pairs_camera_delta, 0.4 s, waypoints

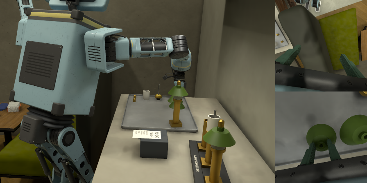R 242 50 1695, -4 96 27, 4 -27 96, 33. L -382 -352 1766, -4 96 28, -84 -18 51, 110. Base. Camera 1382, 4 -96 -28

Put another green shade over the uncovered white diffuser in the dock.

R: position x=+0 y=+0 z=+0 rotation rx=+0.2 ry=+0.2 rz=-0.4 grip=-6 | L: position x=+0 y=+0 z=+0
